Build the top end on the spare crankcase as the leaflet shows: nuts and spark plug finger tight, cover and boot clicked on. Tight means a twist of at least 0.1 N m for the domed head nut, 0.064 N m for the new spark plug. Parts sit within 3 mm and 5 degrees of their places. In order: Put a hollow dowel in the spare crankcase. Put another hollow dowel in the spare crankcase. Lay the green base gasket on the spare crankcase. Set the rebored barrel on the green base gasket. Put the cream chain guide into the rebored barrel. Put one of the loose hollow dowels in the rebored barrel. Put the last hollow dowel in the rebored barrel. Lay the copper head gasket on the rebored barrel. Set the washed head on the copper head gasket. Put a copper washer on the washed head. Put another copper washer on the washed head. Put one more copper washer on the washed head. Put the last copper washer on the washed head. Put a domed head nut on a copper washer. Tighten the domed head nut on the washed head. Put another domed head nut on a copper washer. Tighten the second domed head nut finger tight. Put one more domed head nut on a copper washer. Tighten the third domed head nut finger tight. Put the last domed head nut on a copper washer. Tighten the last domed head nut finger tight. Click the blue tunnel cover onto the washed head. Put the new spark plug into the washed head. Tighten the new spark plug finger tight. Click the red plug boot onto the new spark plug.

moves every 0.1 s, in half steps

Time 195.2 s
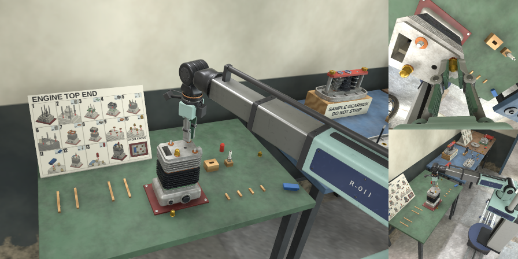C533 R506654486500600500562500578014e522598466

R498500499500652500500
R499500502500652500500
R499500502500652500500
R499500502500652500500
R499500502500652500500
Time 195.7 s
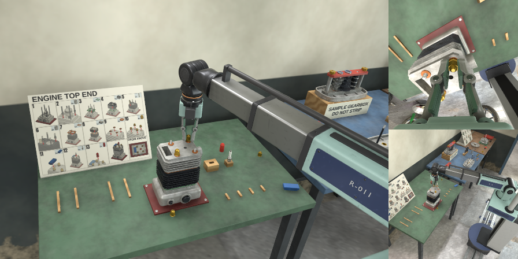C533 R506654485500600500598500482014e522598466

R499500502500654500500
R499500502500654500500
R499500502498654499500
R499500502498652499500
R499500502500652500500
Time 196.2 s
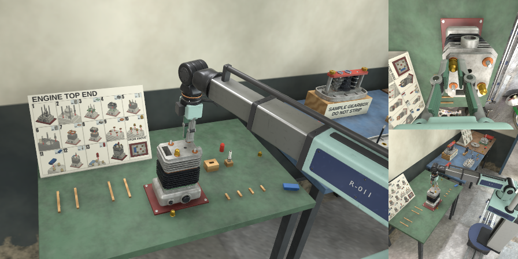C533 R506654486500600500539500408014e521598466

R502500501500652500500
R502500501501652498500
R502500501500644500500
R500500500500604500500
R500500500500558500500
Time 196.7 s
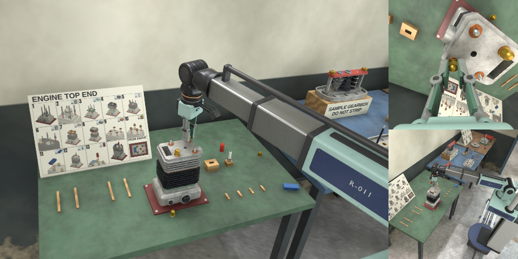C533 R506654486500600500438500421014e522598467

hold
hold
hold
hold
R500500500500500500514
R500500500500500500508
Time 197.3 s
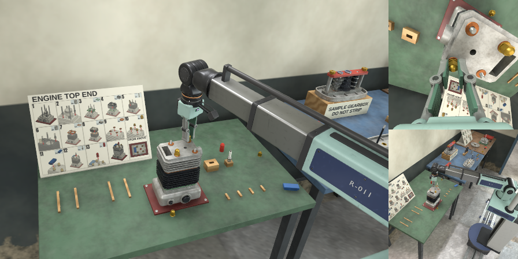C533 R506654486500600500434500425015e521598466

hold
hold
hold
hold
R500500500500474500500
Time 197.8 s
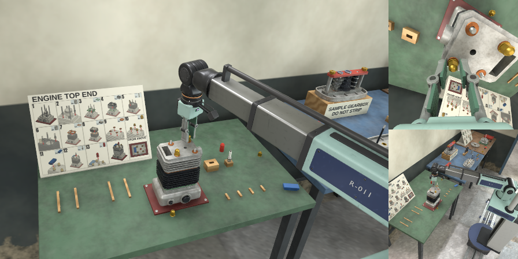C533 R506654486500600500435500424022e521598466

R500500500500428500500
R500500500500384500500
R501500498500360500500
R501500498500350500500
R501500498500348500500
